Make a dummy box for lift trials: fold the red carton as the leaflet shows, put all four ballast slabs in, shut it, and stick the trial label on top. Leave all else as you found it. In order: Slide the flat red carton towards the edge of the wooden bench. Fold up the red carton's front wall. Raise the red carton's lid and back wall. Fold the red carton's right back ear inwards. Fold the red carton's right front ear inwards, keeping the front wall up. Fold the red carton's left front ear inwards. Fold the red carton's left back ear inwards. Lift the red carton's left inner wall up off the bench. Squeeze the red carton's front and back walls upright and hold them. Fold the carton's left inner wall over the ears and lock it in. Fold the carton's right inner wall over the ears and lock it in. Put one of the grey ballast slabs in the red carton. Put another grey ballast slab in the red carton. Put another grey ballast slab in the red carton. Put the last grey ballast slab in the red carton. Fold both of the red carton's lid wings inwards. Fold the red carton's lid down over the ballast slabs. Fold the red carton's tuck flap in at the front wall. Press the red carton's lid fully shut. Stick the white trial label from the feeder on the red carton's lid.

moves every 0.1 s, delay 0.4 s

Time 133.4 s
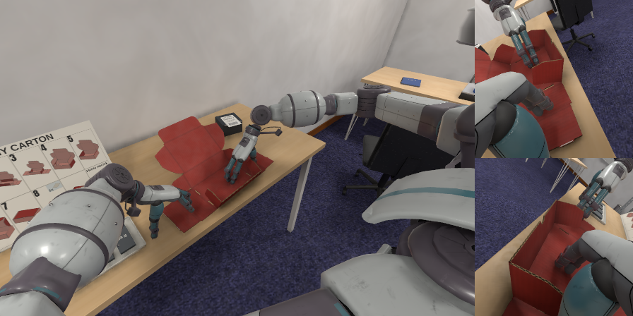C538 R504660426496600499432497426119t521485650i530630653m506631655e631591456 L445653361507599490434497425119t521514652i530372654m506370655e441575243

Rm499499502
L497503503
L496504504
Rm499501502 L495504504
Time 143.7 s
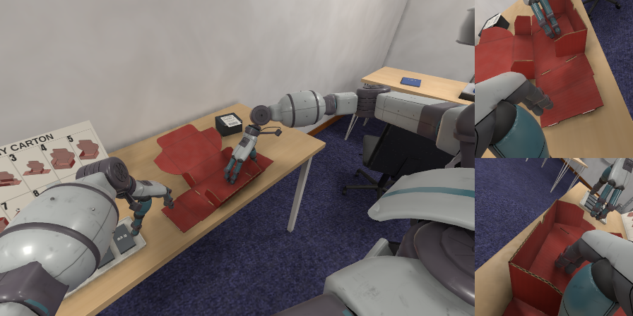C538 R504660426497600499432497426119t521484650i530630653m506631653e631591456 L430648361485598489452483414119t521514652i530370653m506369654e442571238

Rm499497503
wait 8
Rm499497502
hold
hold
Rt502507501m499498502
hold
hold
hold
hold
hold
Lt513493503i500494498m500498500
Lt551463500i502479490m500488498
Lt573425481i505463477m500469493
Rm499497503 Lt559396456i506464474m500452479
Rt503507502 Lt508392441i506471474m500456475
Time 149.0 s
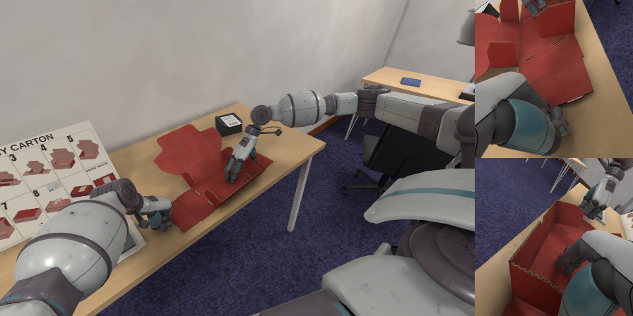C538 R504660426496600499433497426119t522484650i530630653m506631655e631591456 L431666362485598489452483414000t547421626i530447581m508450581e441575242

L503503508t498494497
Rm499497502 L502502507t499493496
Rt504507502 L501500506t500491495i500501500
L500499506t500490493
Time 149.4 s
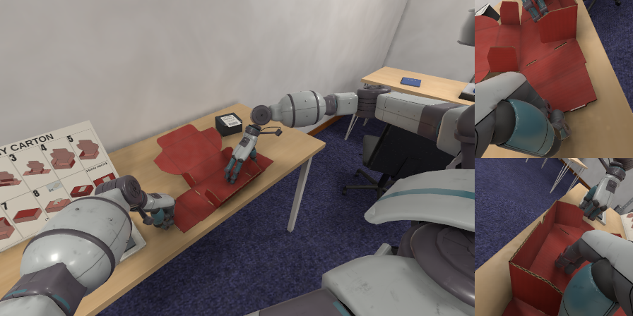C538 R504660426496600499433497426119t522484650i530630653m506630655e631592455 L433665364485598490452484414000t545425629i530447580m508450581e441575243

Lt501489492
Lt501488491
Lt501487490
Rm499498502 Lt501486489
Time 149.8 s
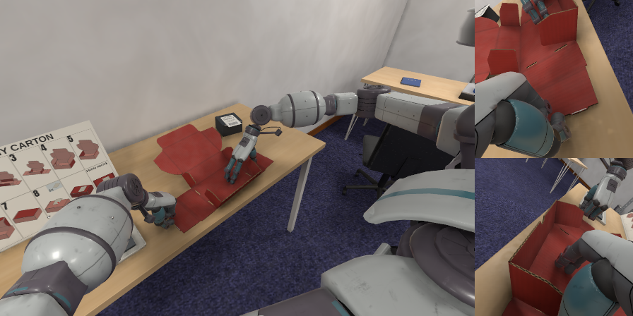C538 R504660426496600499433497426119t522484650i530630653m506630655e631592456 L434664364485598489451483414000t544427633i530447580m508450581e441575244

Lt501486488
Lt501485487
Lt501485486
Rm498499502 Lt501484485
Lt501483484
Rt503508502 Lt501483483
Lt501482482
Lt500482481
Lt500482480
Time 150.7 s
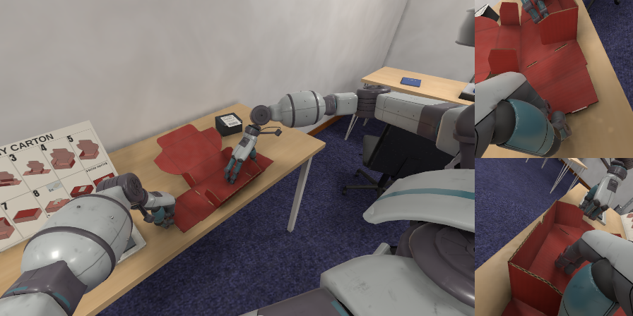C538 R504660426496600499433497426119t523484650i530630653m506630654e631592455 L433664364484598489451483414000t546425632i530447580m508450581e441575243

Lt500481479
Rm498500501 Lt500481479
Lt500481479
hold
Rm498501502 Lt499481479
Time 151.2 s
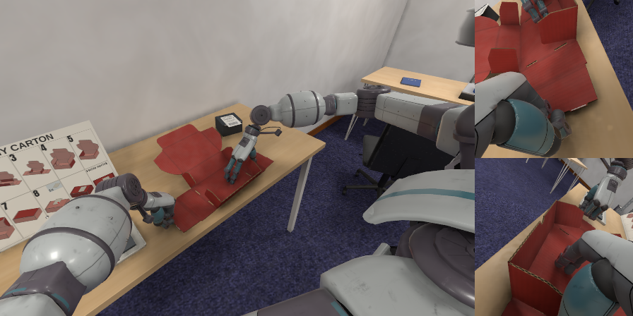C538 R504660426496600499433497426119t523483650i530630653m506629654e631592455 L433664364484598489451483414000t546423629i530447580m508450581e441575243

hold
L505501509
Lt499481479
Lt499480479
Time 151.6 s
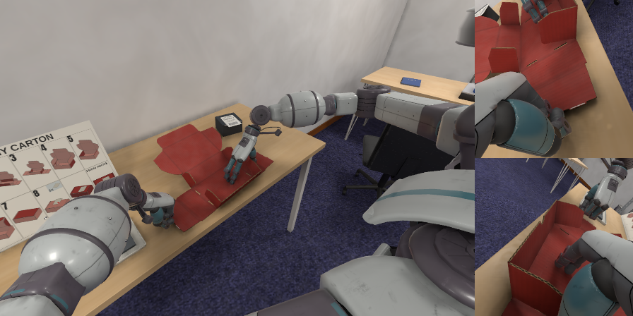C538 R504660426496600499433497426119t522483650i530630653m506629654e631592455 L433664363485598489451483414000t547422627i530447580m508450581e441575243

Rm498501502
hold
Rm498502502 Lt499479478
hold
hold
Rm498502502
Lt499479478
hold
hold
Rm498503502
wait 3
Rt503507501
Lt499479479
Rm498504501
hold
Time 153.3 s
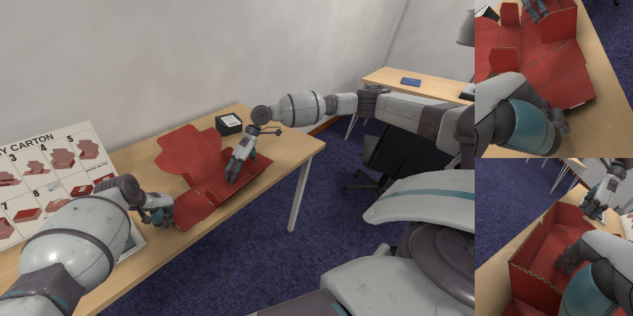C538 R504659426496600499433497426119t522484650i530630653m506630655e632592455 L432664363485598489451483414000t547422627i530447580m508450581e441575243

hold
hold
Rm498503500
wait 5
L506500510
Rm498502502 L507499511t498479478
